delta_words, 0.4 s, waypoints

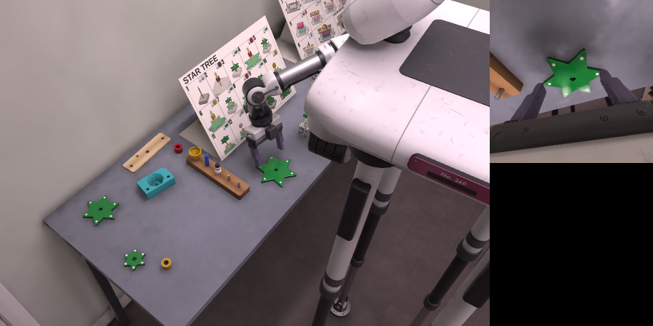R 63 1090 949, 20 96 -21, 72 0 69, 89. Base. Camera 1948, -1 77 64, 100 1 0

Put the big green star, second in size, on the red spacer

R left 1 down 41 near 1 tipaway 0 close 40 B500500500
